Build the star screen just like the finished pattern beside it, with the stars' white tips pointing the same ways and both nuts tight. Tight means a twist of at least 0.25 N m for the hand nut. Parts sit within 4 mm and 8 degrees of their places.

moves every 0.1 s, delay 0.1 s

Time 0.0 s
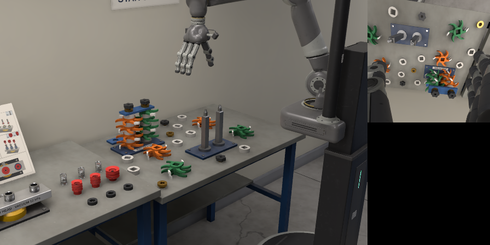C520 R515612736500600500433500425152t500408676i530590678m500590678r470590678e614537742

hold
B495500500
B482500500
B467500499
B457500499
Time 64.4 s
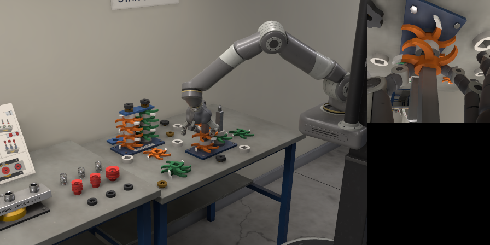C520 R525693750522585549412496547046t500462676i530595676m500532678r470595676e586574697

R499507499
hold
R499501499
hold
hold
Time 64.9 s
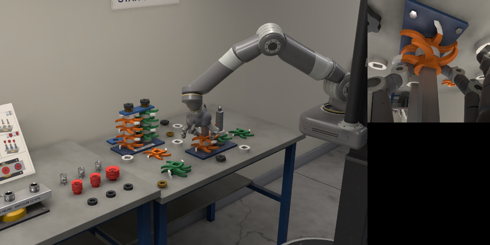C520 R525697750522585548412496547046t500462676i530595676m500532678r470595676e584576697

R499502499t500506499m500492498
Rt500499500m500499500
R499501499t500498500m500501500
R500498499t500497500m500503500
R500493499t500497500m500504500
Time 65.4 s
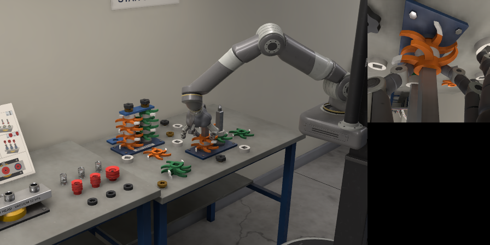C520 R525698750521585548411496546049t500460676i530595676m500533679r470595676e584577697

R500486500t500495500i500508496m500508500r500508496
R501473502i500519490r500517491
R501461503t500499500i500520488r500517490
R501452507t500501500i500516489m500502499r500516490
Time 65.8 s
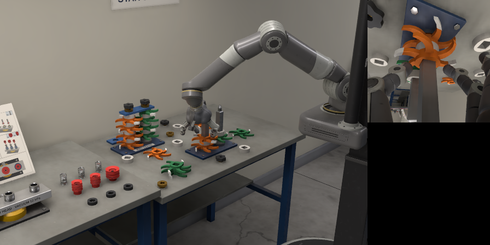C520 R525691750521585548411496546060t500456676i530602673m500539679r470602673e587573697

R502450513t500498500i500510492m500503499r500512491
R502457526t500498500i500510492r500512491e512483509
R502467538500499499500m500502500r500508493
R499481547500498499500i500505496
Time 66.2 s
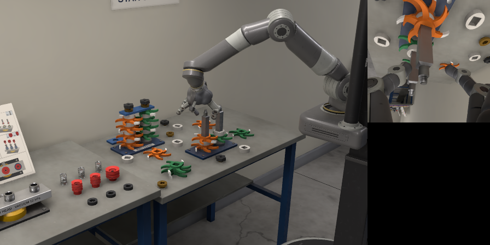C520 R526671756521585548411495546064t500455676i530620661m500542678r470620661e594563700

R496492552501497500500r500503497
R491501553501495500500r500504496
R486504551501492500500
R482507549500491500500
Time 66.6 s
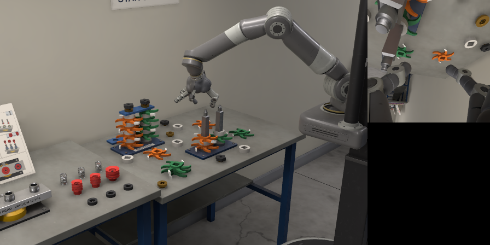C520 R524666778519585549409496541065t500455676i530625657m500543678r470622660e592563710

R479510548500489500500
R477513546501488501500
R476516544501486501500
R474521541501484501500
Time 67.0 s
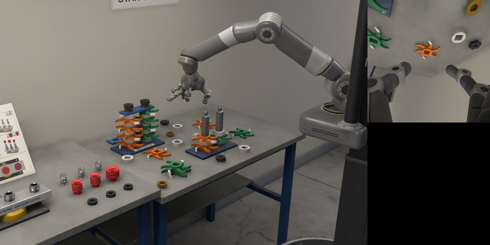C520 R515670799512585552404497527066t500455676i530625657m500543678r470622660e586570722

R473525538501483501500
R474529532500481501500
R477532526500480501500
R480534520501480502500
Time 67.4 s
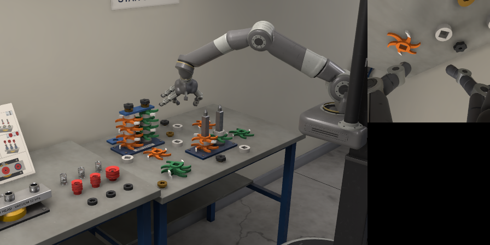C520 R503681816499585553400498502066t500454676i530625657m500543678r470622660e581581734

R482536513501481502500
R486533506500483502500
R490529502500485501500
R493522499500489501500
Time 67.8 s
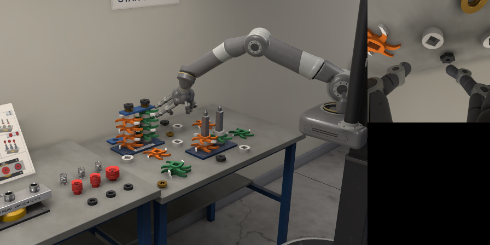C520 R495695823484584552403497475066t500454676i530625657m500543678r470622660e580588743

R496515498500493501500
R498507497500496501500
R500502499
hold
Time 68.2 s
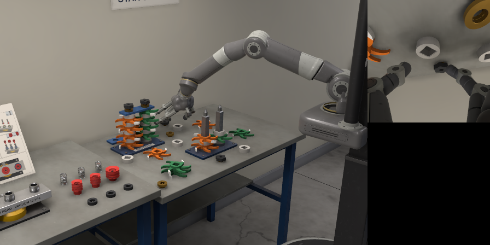C520 R493702823478584550407497464066t500454676i530625657m500543678r470622660e580591745

hold
R500509500
R500517500
R500522501
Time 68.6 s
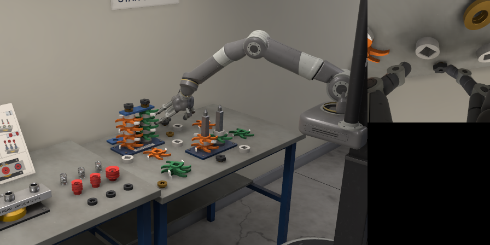C520 R493704822477584550407496464066t500454676i530625657m500543678r470622660e579591745

R500520500t500504500m500496500r500503497
R500516500t500505500m500495500
R499510500
R500504500t500505500m500495500
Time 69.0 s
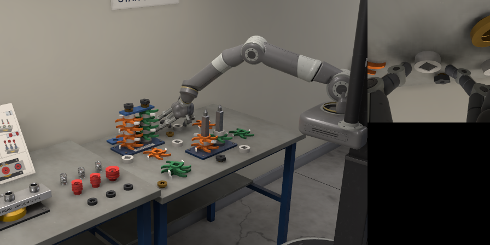C520 R493712823478584550407497464061t500456676i530625657m500541678r470621660e577597746

R501501499t500505500m500495500
Rt500505500m500495500
Rt500505500m500495500
R499501500t500505500m500495500
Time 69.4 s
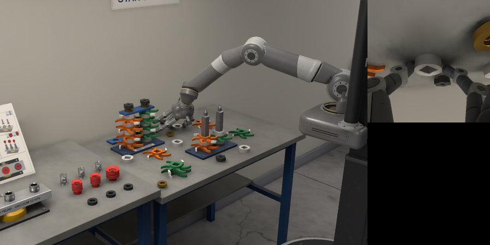C520 R493713822478584550407497464051t500461676i530625657m500535678r470621660e577598746

Rt500502499m500497499
Rt500506499i500497503m500490498r500501499
R500502500t500511497i500493506m500483495r500497503
Rt500512497i500491507m500482495r500493505
Rt500513497i500492506r500492506
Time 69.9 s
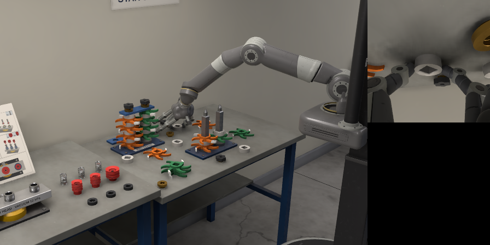C520 R493713823478584550407497464047t500462676i530622659m500533678r470619662e577598746

Ri500492506r500492506
R500501500i500492505r500492505
R500499499i500492505r500493505
R500495499i500492505r500496502
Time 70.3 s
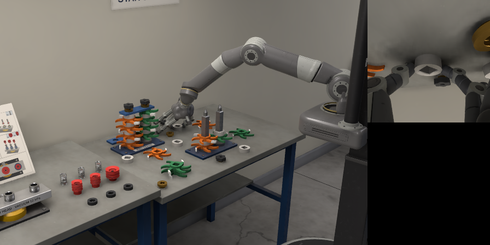C520 R493713823478584550407497464046t500463675i530614666m500533678r470612668e577598746

R502488497i500492505r500496502
R507477491i500492505r500499500
R512468483i500492504r500496502
R517463476r500495503
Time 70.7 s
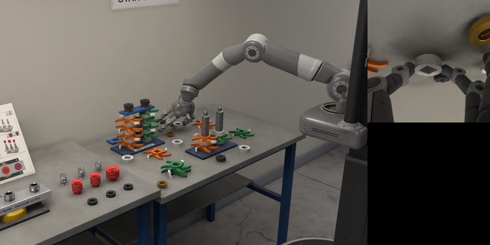C520 R494710821477584550407497464046t500463675i530604672m500533678r470604672e578593744

R522463472
R526464471i500497501r500496502
R527466470
R529468469500502499500
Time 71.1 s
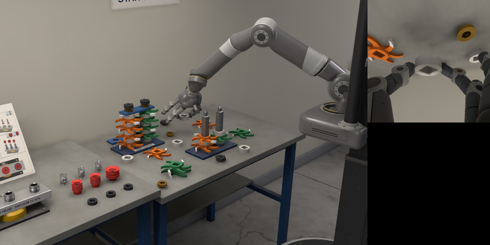C520 R503693809476584550407496463046t500463675i530597675m500533678r470600675e586574733

R531470468500503499500r500499500
R530471467500505499500
R528472465500507499500r500498501
R524473462500510499500r500497501
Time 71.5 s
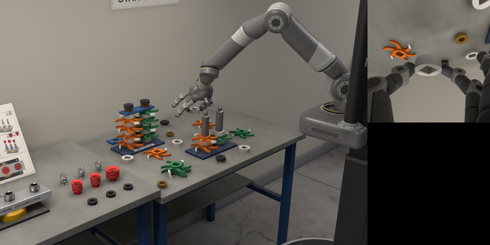C520 R516679795478583550406495467046t500463675i530595676m500533678r470597675e597558721

R520474459500513499500
R516474457500515498500
R513474456500517498500
R508476454500518499500
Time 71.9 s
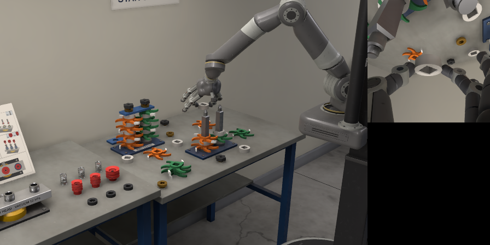C520 R526667777487584553402496483046t500463675i530595676m500533678r470594676e606550708

R505478453500517499500
R500483457500515499500
R496489464500513499500
R492497475500509498500
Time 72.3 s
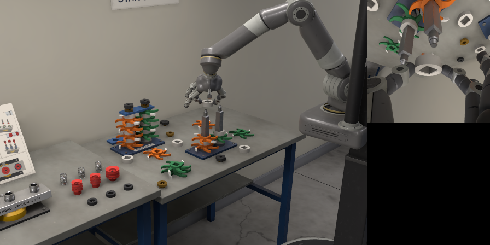C520 R529658758500584554400496507046t500463675i530595676m500533678r470594676e610548699

R491503485500505499500
R494503494
hold
hold
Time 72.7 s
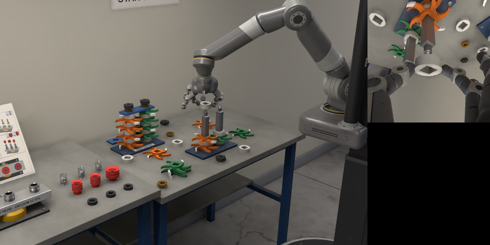C520 R526658750506584554401497516046t500463675i530595676m500533678r470594676e606552696

hold
R500506500e497504496
R501513500
R501517500
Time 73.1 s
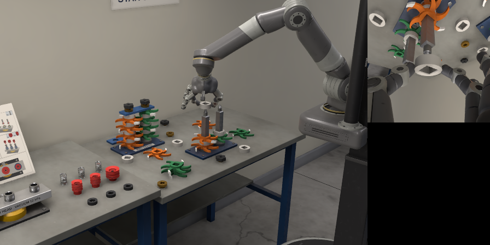C520 R526659750506584554401497516046t500463675i530595676m500533678r470594676e606552695

R501517500
R501515500
R500514500
R500517500
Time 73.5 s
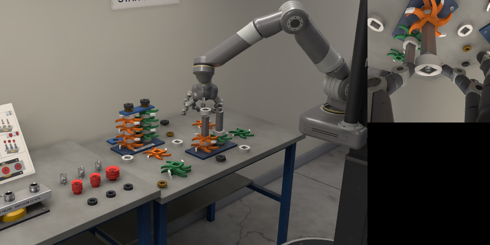C520 R526666750506584554401497516046t500463675i530595676m500533678r470594676e603555694

R500520500
R500526500
R500531500
R500533500
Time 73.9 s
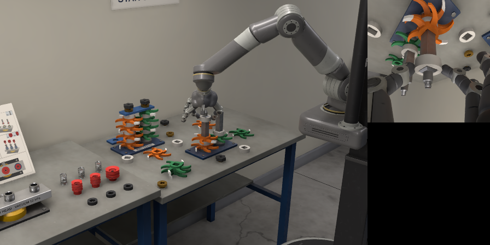C520 R526675750506584554401497516046t500463675i530595676m500533678r470594676e599559693

R501532500
R501526500
R501519500
R500511500
